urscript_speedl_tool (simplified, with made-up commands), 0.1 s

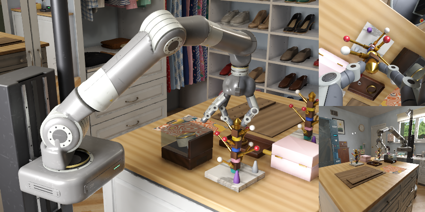R 271 593 1468, 0 100 0, -96 0 27, 24, tips 0 -25 175, 30 116 164, 0 23 178, -30 117 164. Base. Camera 823, -1 34 94, 100 2 0

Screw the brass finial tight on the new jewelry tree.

speedl(in_tool([0.000, 0.000, 0.000, -0.03, 0.02, 1.42]), a=5)
rq_move(239)
set_thumb([0.000, 0.000, 0.000])
set_index([0.000, -0.014, 0.013])
set_middle([0.000, 0.000, 0.000])
set_ring([0.000, -0.018, 0.015])
set_base([0.000, 0.000, 0.00])
